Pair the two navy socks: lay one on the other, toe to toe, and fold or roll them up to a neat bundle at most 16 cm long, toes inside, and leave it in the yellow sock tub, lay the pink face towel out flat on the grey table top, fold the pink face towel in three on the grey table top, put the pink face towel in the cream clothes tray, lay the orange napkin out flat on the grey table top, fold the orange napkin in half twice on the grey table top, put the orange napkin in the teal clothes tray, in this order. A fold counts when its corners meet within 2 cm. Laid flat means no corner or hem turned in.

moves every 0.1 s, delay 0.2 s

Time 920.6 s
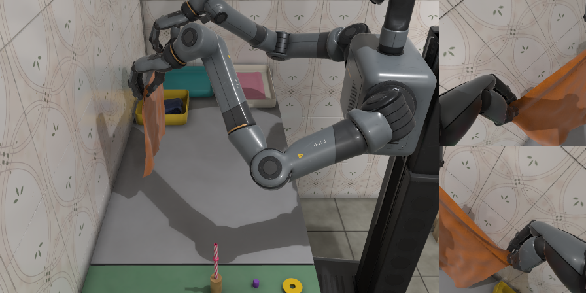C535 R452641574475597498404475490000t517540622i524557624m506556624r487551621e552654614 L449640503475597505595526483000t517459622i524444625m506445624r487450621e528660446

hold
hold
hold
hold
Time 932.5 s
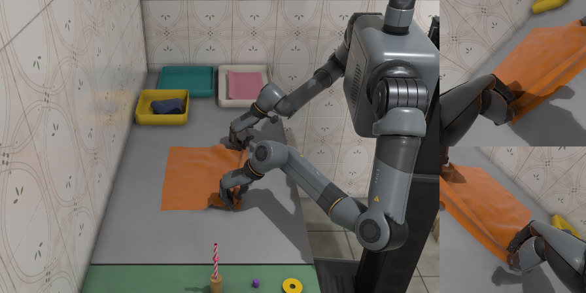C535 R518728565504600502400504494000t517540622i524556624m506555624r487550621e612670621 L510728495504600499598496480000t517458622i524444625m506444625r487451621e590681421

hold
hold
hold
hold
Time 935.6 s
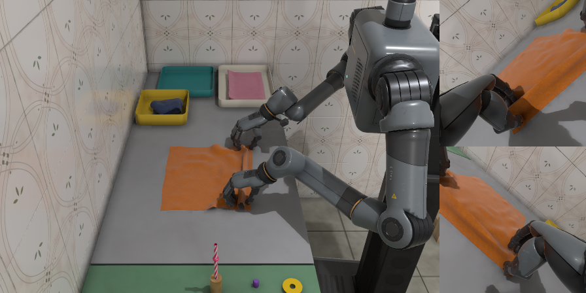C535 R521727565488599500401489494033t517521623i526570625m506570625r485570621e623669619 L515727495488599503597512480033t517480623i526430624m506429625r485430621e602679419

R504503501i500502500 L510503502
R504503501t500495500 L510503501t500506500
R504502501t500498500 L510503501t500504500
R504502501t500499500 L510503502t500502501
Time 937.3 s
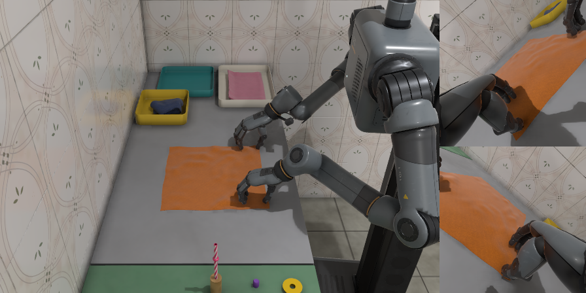C535 R524726566489599500401489494045t517516624i526577625m506577625r485577621e627665619 L526726497488599502597512480046t517485624i526423624m506423624r485423621e610675419

R501475500e501478501 L500476500t500498500e500478500
R500479500e500479500 L500479500e500479500
R499486500e500483499 L500486500e500482501
L500495500
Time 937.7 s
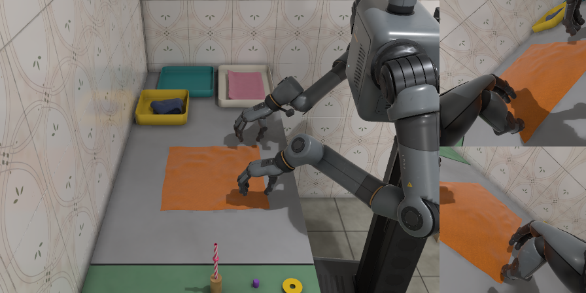C535 R525716566489599500401489494044t517516624i526577625m506577625r485577621e627656620 L527716497488599503597512480045t517485624i526423624m506423624r485423621e610666419

R500499500
hold
hold
hold
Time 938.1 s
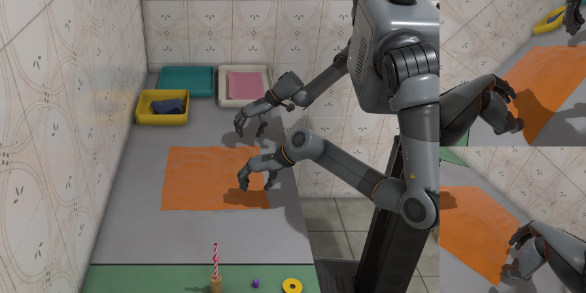C535 R524714566489599500401489494044t517517624i526577625m506577625r485577621e627654619 L527714497488599503597512480044t517484624i526423624m506423624r485423621e610664419

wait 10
R491499500i500499500r500497500 L491498499500498500500t499496499i500503500m500503500r500503500
R480497500500500499500t500505499i500497499m500498499 L481496497500497499500t500494499i500502500m500501500
R468495499t500503500i500498500m500497500r500498500 L469496496500495498500t500498500m500502500r500502500
R460494498500501498500t500505500i500498500m500498500r500499500 L460496495499493498500t500497500i500501500m500501500
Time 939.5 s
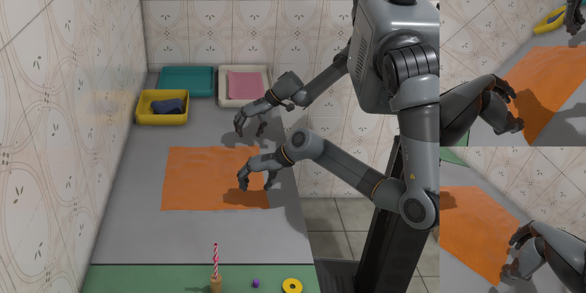C535 R522713566489599500401489494044t517517624i526576625m506577625r485576621e623655619 L524713497488599502598512482041t517482623i526424624m506424624r485424621e608665420

R456495499500501498500t500510499i500495500m500497500 L456496495499492498500t501491499i500505500m500504500
R456496500500500498500t500499500i500499500m500499500 L456496496500492498500t500499500i500500501m500501500e466507515
R457498500500500498500 L457496497500492498500t500503500i500500501
R457499499500501498500 L456498497499493498500
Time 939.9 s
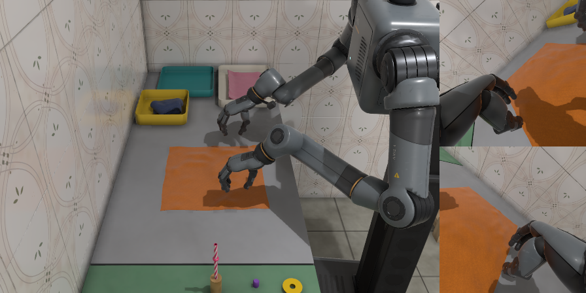C535 R505711565492600500400492495032t517525623i526572624m506574624r485575621e606658617 L507712495491600501599509491032t517476623i526427624m506427624r485426621e595669426

R457501499501501498500e459500490 L456501497499495498500
R456504499501501498500 L456504498500497498500
R456506500500501498500 L456506498500499498500
R457509500500500498500 L457509499500499498500
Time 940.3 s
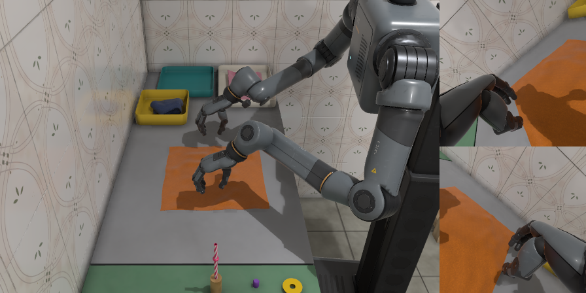C535 R486712565495600501400495496038t517520624i526573625m506574625r485574621e588659612 L489712493495600499600505500038t517480623i526426625m506426624r485426621e581670434

R458512501500500498500 L457511499500499498500
R460513500500501498500 L459513500500499498500e467490515
R468512500 L467512500500499499500
R478509500 L478509501
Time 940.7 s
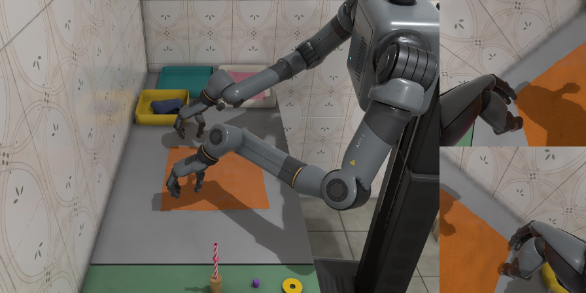C535 R468716565500600501400500496038t517519624i526573625m506574625r485574621e572657603 L470716493499600499600501502038t517481623i526426625m506426624r485426621e566666441

R490505500500500500500 L490505501501499500500
hold
R501499500
hold
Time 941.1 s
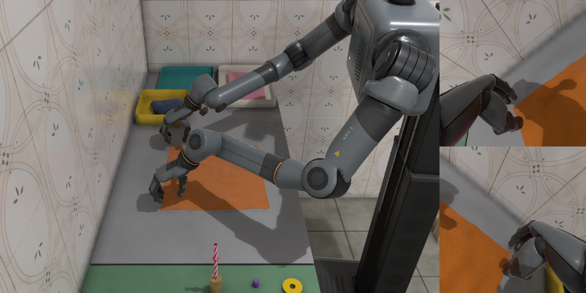C535 R459719564501600501400501497038t517519624i526573625m506574625r485574621e567656599 L461720493501600500600499503038t517481623i526426625m506426624r485426621e561665444

R500501500 L500501499
R500506498 L501505498
R501511497 L502510498
R501513497 L503513498
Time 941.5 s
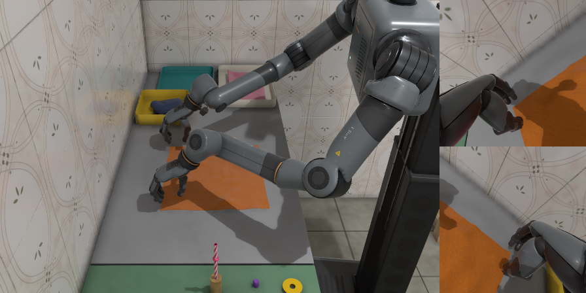C535 R460720564501600501400501497038t517519624i526573625m506574625r485574621e567656598 L462720493500600500600500503038t517481623i526426625m506426624r485426621e561665444

R501514496 L503513498
R501514496 L502512498
R501513497 L502511499
R500508497 L501507499
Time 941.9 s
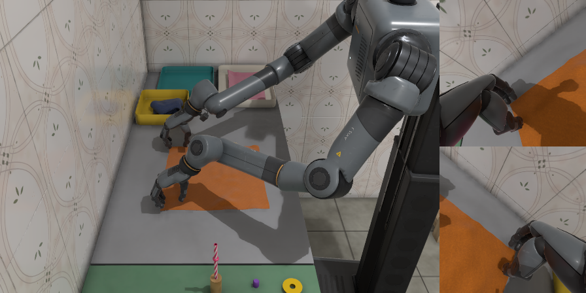C535 R460726563501600501400501497038t517519624i526573625m506574625r485574621e567657595 L463725492500600500600500503038t517481623i526426625m506426624r485426621e563666444

hold
L500500500
Ri500501500
Rt500501500
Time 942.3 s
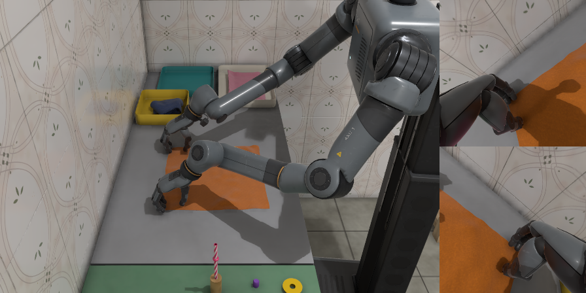C535 R460728562501600501400501497038t517519624i526574625m506574624r485574621e566658594 L463728492500600500600500503038t517481623i526426625m506426624r485426621e563666444

L500501500
R501502500 L500502500
Rm500501500 L500503500i500500499
R500503500 L500504500
L500503500499500500500
L500503500
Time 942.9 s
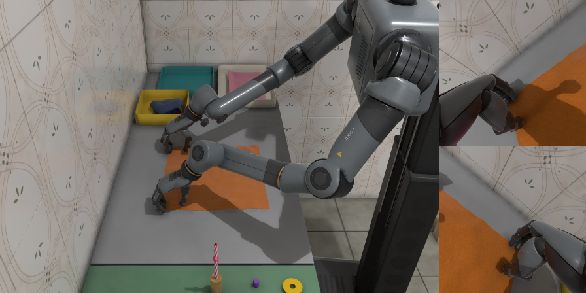C535 R460728562501600501400501497038t516520623i526574625m506574624r485574621e566658594 L463728492500600500600500503038t517481623i526426624m506426624r485426621e563666445

hold
hold
R501503501t500505500i500496500m500495500r500495500 L501503499t500496500i500504500m500505500r500505500
L502504499
R502504501i500496500r500495500 L503504499
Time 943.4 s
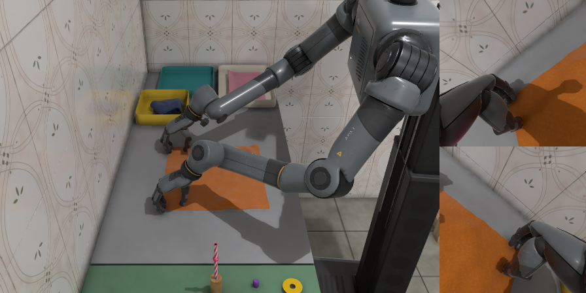C535 R460728562501600501400501497037t516520623i526574625m506574624r485573621e566658594 L463728492500600500600500503037t517480623i526427624m506427624r485426621e563666445

R503504501t501504500m500499500r500495500 L503504499t500496500i500503500m500502500r500503500
Rt502515497i499492499m500496499r500496500 Lt500501500i500499500m500499500r500503500
Rt503523493i499487497m500493498r500496500 Lt501491498i500505499m500503499r500505500
Rt502520494r500497500 Lt502481495i499510497m500506498
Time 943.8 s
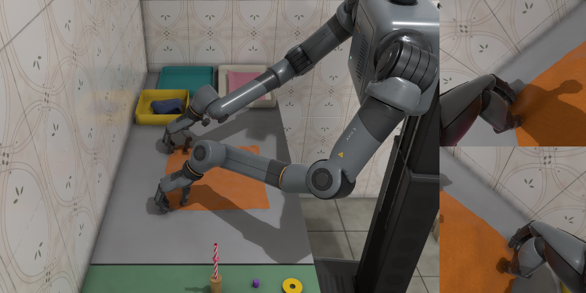C535 R461728562501600501400501497026t517527623i526569624m506569624r486567621e567658595 L464728492500600500600500503029t517476623i526430624m506431624r486432621e564666444

Rt499490502i500504501m500502501r500502500 Lt502477494i499513497m500507498
Rt498482505i501510503 Lt501485496i499509498m500506499r500502500
R501501500t498489505i500505503m500501502r500497500 L501502500t501490497i499507499m500505499r500503500
R502503501t499499502i500499501m500497501 L502502500t501490496i499508498m500506499r500504500
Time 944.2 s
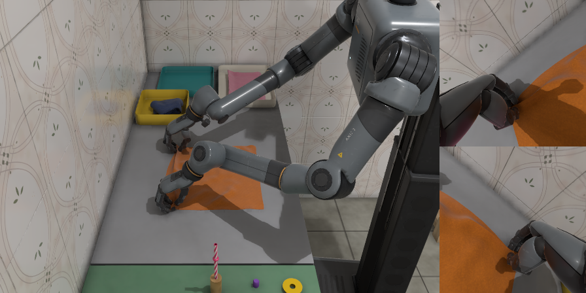C535 R461728562500600501400500497016t517532622i525563623m506566624r486567621e567658595 L464728491500600500600500503002t518457618i525441622m506437622r486436621e564666444

R502504501 L502503500t501489496i499510498m500506499r500505500
R503504501t501506499i500496499m500499500r500495500 L502504499r500504500
R503504501t502515496i499492498m500497499r500496500 L502504499t501492497m500503500r500504500
Rt502519494i499490497m500495498r500496500 L502505499t501494498i499508498m500503500r500504500
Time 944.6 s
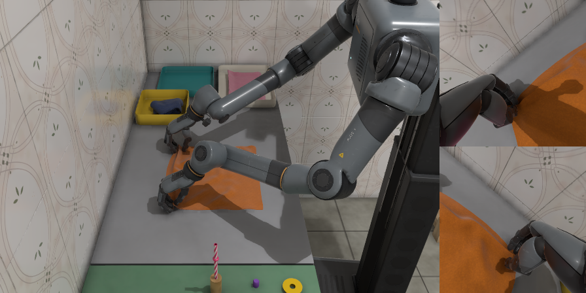C535 R462728562500600501400500497014t517532624i525562624m506563625r486561621e568659595 L465728492499600500600501503000t517456619i525441623m506443622r486441621e564667444

Rt501512496i499494498m500496499 Lt501498500i500506499m500502501
Rt500503499i500498500r500498500 Lt501501502i500503500m500501501r500502500
Rt500501500i500499500m500499500 Lt500503502i500502500m500500501r500502500
Rt500502500i500498500 Lt500501501i500504499m500501500r500502500
R501504501t501512496i499493498m500496499r500499500 L502505499t501491497i499509497m500504499r500502500
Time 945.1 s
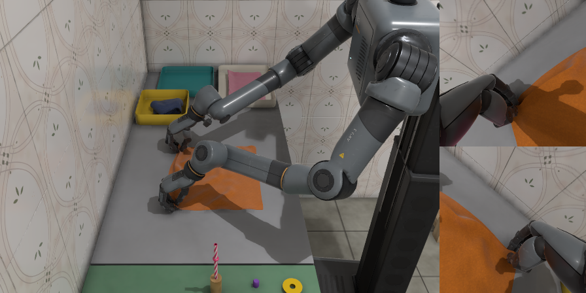C535 R462728562500600501400500497001t518542621i524557623m506560624r487557621e568659595 L465728492499600500600501503000t517457620i525442624m506444623r487445621e565667444

R502504501t503521490i499487495m500493497 L503505499t503481491i499514494m500507497
Rt503522490r500498500 L503505499t503480491i499514494r500501500
R502504500i499486494m500492497 L503504499i499515494r500501500
R502504500 Lm500506497
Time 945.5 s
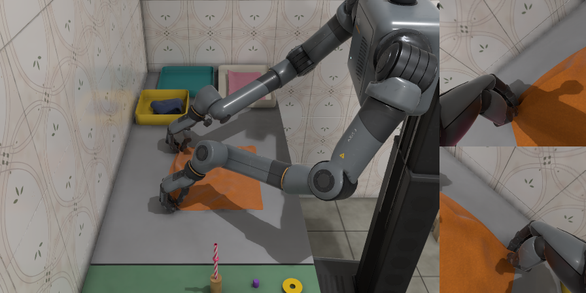C535 R463728562500600501400500497000t518542621i524557624m506560624r487556621e569659595 L466728492499600500600501503000t517457621i524443624m506445623r487447621e565667444

Rt503522489 Lm500507497r500501500
Ri499485494r500499500 L501505499t504480491i499516494r500501500
hold
Lm500508497r500501500
Rm500492497
Lt504479490i499517493r500501500
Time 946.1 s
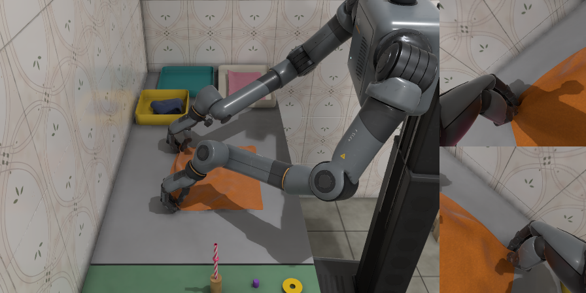C535 R463728562500600501400500497000t518543621i524558624m506560624r487554621e569659596 L466728492499600500600501503000t517457621i524443624m506446624r487449621e565667444

hold
R501503501 L501504499m500508496r500501500
R502498501 L502499499
R504492501500500500500m500492497 L503494500
R505486500500500501500 L505487500
R508483500 L508483500501501501500
R510482500500500501500r500499500 L510482500
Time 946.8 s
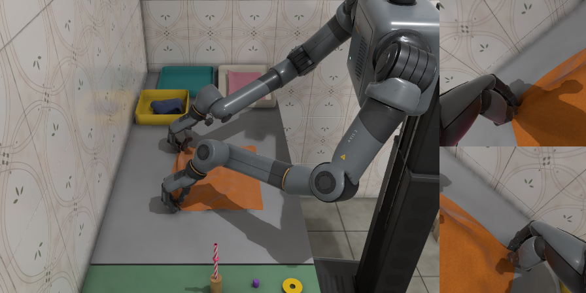C535 R464725562500600501400500497000t518543621i524558624m506559624r487554621e571659598 L467725492500600499600500504000t517457621i524443624m506446624r487450621e566667443

R511483500500500502500 L511483500500500501500
R513485500 L512485500500500502500
R513486501500500501500 L513487500
R513488501m500492497 L513488500499500501500
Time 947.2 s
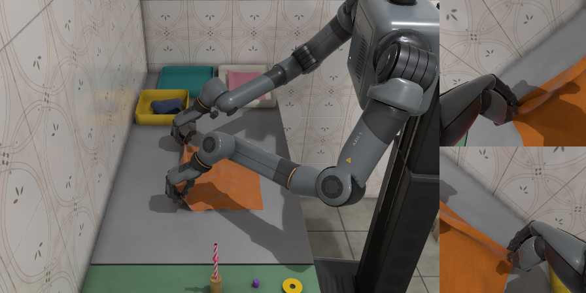C535 R469718562497600501400498497000t517543621i524558624m506559624r487553621e576660602 L472718492497600500600503503000t517457621i524443624m506446624r487450621e571668439

R511491500500500501500 L511491500
R506496500 L507496500500499500500
R502499500
Ri499484494 L499500501500500500500
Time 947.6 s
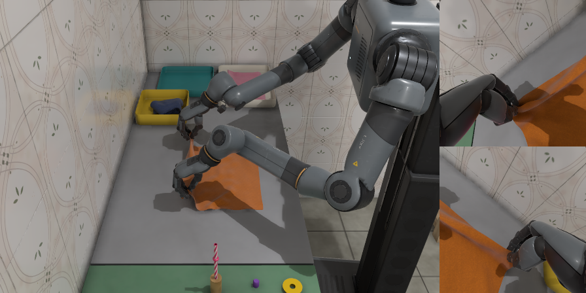C535 R473714562496600501400496497000t517543621i524557624m506559624r487553621e580660605 L476714492496600500600504503000t517457621i524443624m506446624r487450621e574669437

hold
Rt503523489
Rm500492497
hold
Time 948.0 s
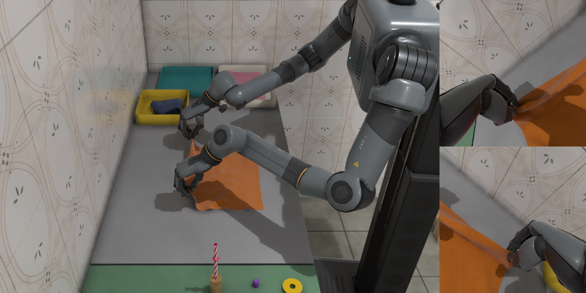C535 R473714562496600501400496497000t517542622i524557624m506559624r487553621e580660605 L476714492496600500600504503000t517457621i524443624m506446624r487450621e574669437

Rr500499500
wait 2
L501499500
R501496500 L501496500
R502492500500500501500 L502492499500500501500
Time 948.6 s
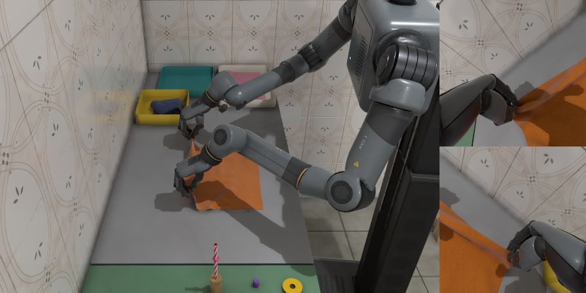C535 R473714562496600501400496497000t517542622i524557624m506558624r487552621e580660605 L476714492496600500600504503000t517457621i524443624m506446624r487450621e574669437

R505487501 L504487500
R508484501500500501500 L507484500500501502500
R511481501500500502500 L509481501500501502500e505499492
R514481501500500502500 L512481501500500502500
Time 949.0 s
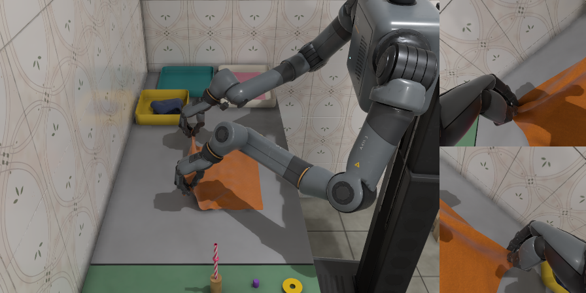C535 R475709563495600501400495497000t517543622i524557624m506558624r487552621e582659608 L478709492494600500600506503000t517457621i524443624m506446624r487450621e576669436

R516483500500500502500e512497511 L514482501500500503500
R517486500500501502500 L516485501500500503500
R519488500500501502500 L518488501500500503500
R521488501500500503500 L520489500500500503500
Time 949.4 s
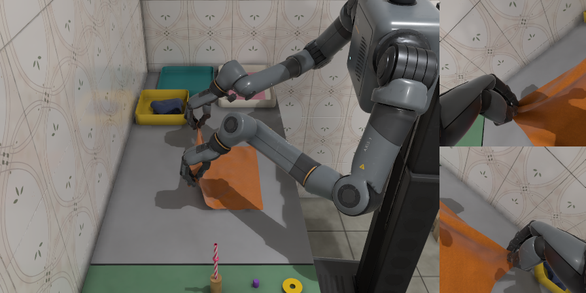C535 R481702563492600501400492497000t517543622i524557624m506558624r487552621e588659612 L483702492491600500600509503000t517457621i524443624m506446624r487450621e580669433

R523492500500500503500 L521492500500500503500
R524497500500500503500 L522496501500500503500
R523503501500500504500 L522503501500500503500
R523507501500500505500i499484493 L521508501500500504500
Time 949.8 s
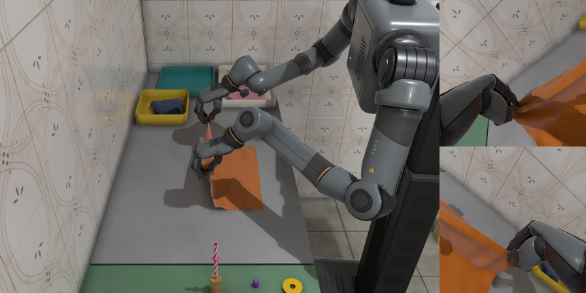C535 R490698563487599501401487498000t517543622i524557624m506558624r487552621e597659615 L491698493486599500599514503000t517457621i524443624m506446624r487450621e587670431

R523512501500500504500 L521512501500500505500e521498491
R523514501500500504500 L521514500500500505500
R521515500500500504500m500493497 L520516500500500504500
R519516500500500505500 L520517500500500504500
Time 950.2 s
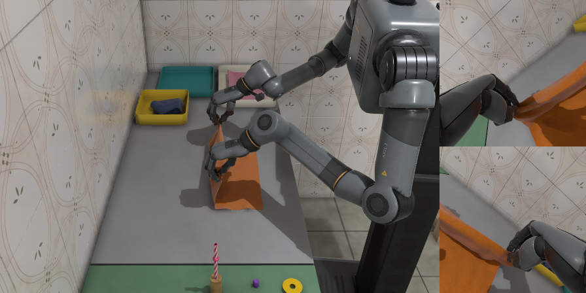C535 R500702564481598500402481498000t517543622i524557624m506557624r487552621e610660615 L500702493479598500598521503000t517457621i524443624m506446624r487450621e597669428

R518517501500500505500e524500496 L518517501500501504500
R517518501500500504500 L516517501500500504500
R516519501500500504500 L515518501500500504500
R515520500500500504500 L515519501500500504500
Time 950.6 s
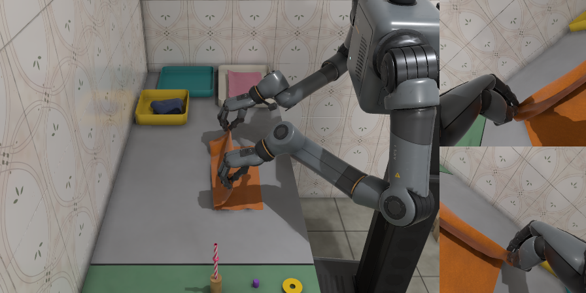C535 R508709564473596501404473498000t517543622i524557624m506557624r487552621e621660613 L509709494473596500596527502000t517457621i524444624m506446624r487450621e605668427

R513519500500500504500 L514518500500500504500
R510517500500500503500 L512517501500500503500
R507513500500500502500 L508513500500500502500
R505509501t504523489 L504509500500500502500
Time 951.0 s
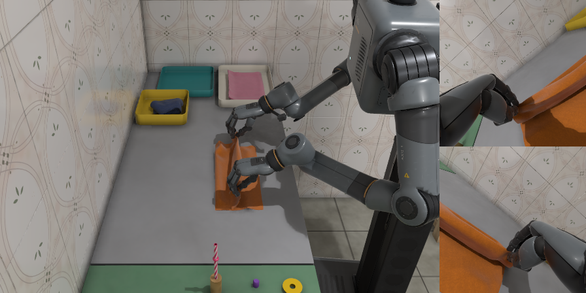C535 R513716564468595501405468498000t517543622i524557624m506557624r487552621e629662608 L514716494468595500595532503000t517457621i524444624m506446624r487450621e611668427

R502505501500500501500 L502505500
hold
hold
hold
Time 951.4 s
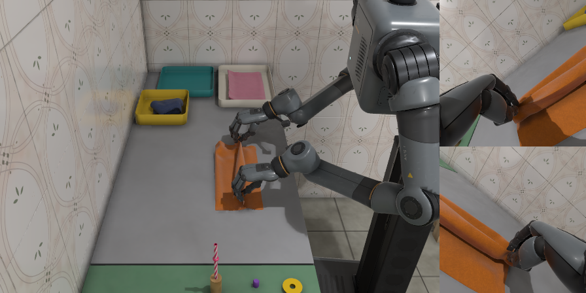C535 R515720564467594501406467498000t517543622i524557624m506557624r487552621e632663605 L516720494466594500594534502000t517457621i524444624m506446624r487450621e612668427

hold
R500500500
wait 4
R498495500500500499500 L498495499500500499500
R496489500499500498500 L496490498500500498500
R492482500499500497500 L492483498500500497500e492500497
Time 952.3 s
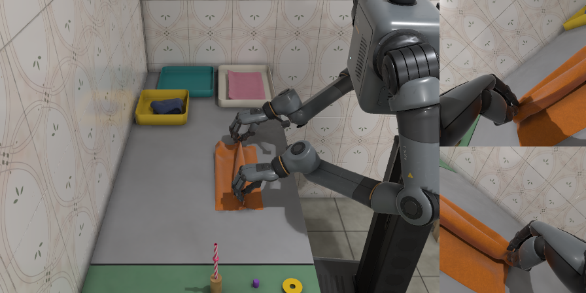C535 R515719564467594501406467498000t517543622i524558624m506557624r487552621e631663606 L516719494466594500594534502000t517457621i524444624m506446624r487450621e612668427

R489478500500500495500 L490479499500500495500
R486478499500500494500 L487479500500500494500
R485481498500500494500 L485481500500500494500
R483483499500500495500 L483483499500500495500
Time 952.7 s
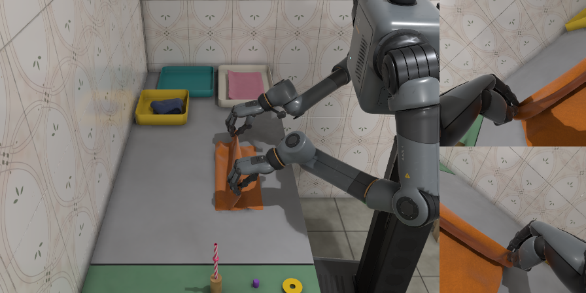C535 R511711564473596500404473498000t517544622i524558624m506557624r487552621e623661612 L512711493473596500596527503000t517457621i524444624m506446624r487450621e608668426

R481484499500499495500 L482485499499500495500
R478485499500500495500e467496507 L479486500500500495500
R476487499500500495500 L477488500500500495500
R475491499500500495500 L476491500500500495500
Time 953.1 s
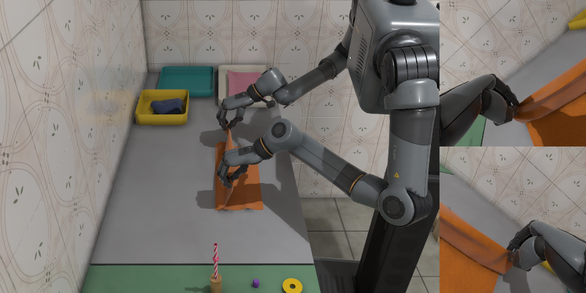C535 R503704563480598500402480498000t517544621i524558624m506557624r487552621e611660616 L504704493480598500598520503000t517457621i524444624m506446624r487450621e600670428

R475494499500500495500 L475494499500500495500e473500504
R475498499500500496500 L476498499500500496500
R475503500500500497500 L477502499500500497500
R476508500500500497500 L479507499500500497500
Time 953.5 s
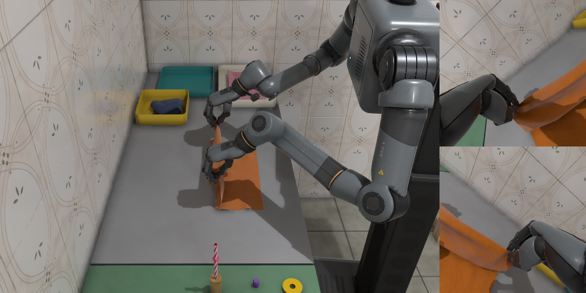C535 R492702563487599500401487498000t517544621i524558624m506557624r487552621e598659615 L494702493487599500599513502000t517457621i524444624m506446624r487450621e588670431

R478510499500500497500 L480510499500500498500
R482510499 L484511499500500498500
R488508499500500499500 L490508499
R495505500 L496504499
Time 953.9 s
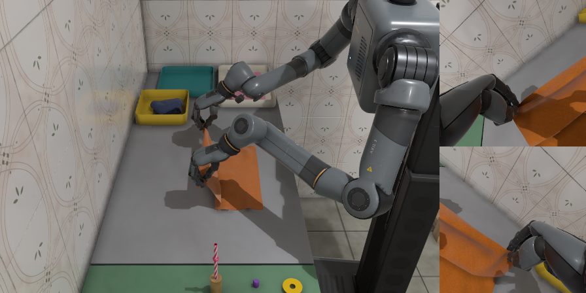C535 R483706562492600500400492498000t517544621i524558624m506557624r487552621e589659611 L485706492491600500600509502000t517457621i524444624m506446624r487450621e582670433

hold
hold
hold
hold
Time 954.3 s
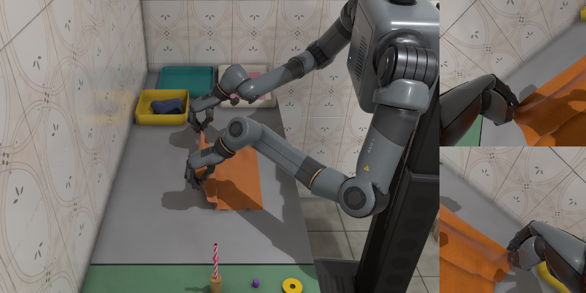C535 R482707562492600500400492498000t517544621i524558624m506557624r487552621e588660610 L484707492492600500600508502000t517457621i524444624m506446624r487450621e581670434

hold
hold
hold
hold
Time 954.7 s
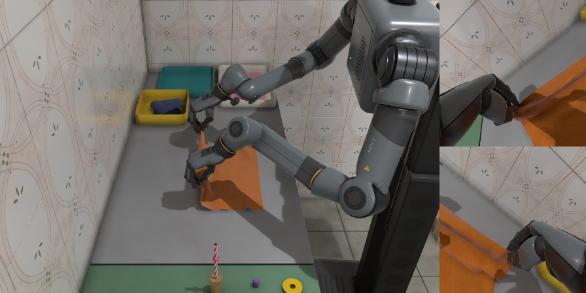C535 R481707562492600500400492498000t517544621i524558624m506557624r487552621e588660610 L484707492492600500600508502000t517457621i524444624m506446624r487450621e581670434

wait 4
L500500500
R501499500
R504498500500500501500 L503498501
R508496501 L507495501500500501500
R515494501501500502500 L512493502500500503500
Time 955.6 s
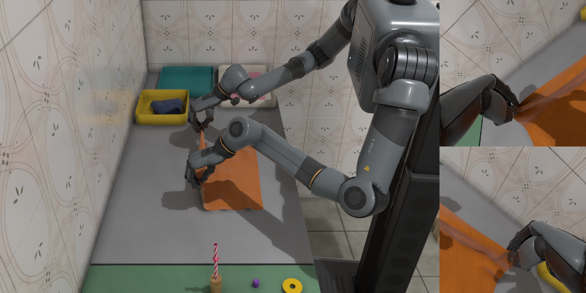C535 R482707562492600500400492498000t517544621i524558624m506557624r487552621e588660611 L485707492491600500600509502000t517457621i524444624m506446624r487450621e581670434

R520493501501500503500 L516494502500500503500
R522495501500500504500 L518495502500500503500
R521498501500500504500 L518498501500500504500
R521501501500500504500e523499506 L519501501500500505500
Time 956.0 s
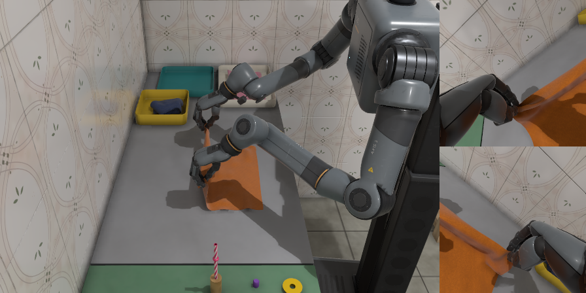C535 R488704563488599501401488498000t517544621i524558624m506557624r487552621e596660613 L490704493488599500599512502000t517457621i524444624m506446624r487450621e587670432

R521503501500500505500 L520504501500500505500
R521506500500500505500 L520506501499500504500e518499493
R521507500500500505500 L520507501500500505500
R520508500500500505500 L520509500500500505500
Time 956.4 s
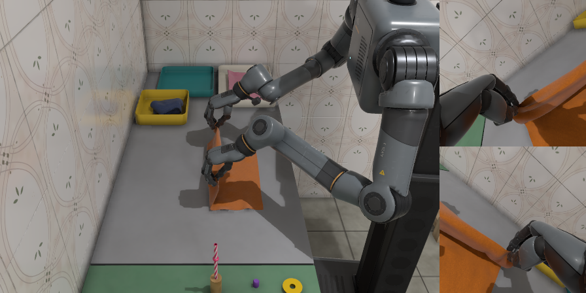C535 R497705563481598501402481498000t517544621i524558624m506557624r487552621e607660615 L498705494481598500598519502000t517457621i524444624m506446624r487450621e595670430

R518510501500500504500 L519511500500500505500
R517513501500500504500 L517513501500500504500
R516515501500500505500 L515514501500500504500
R513513500500500504500 L512512501500500504500
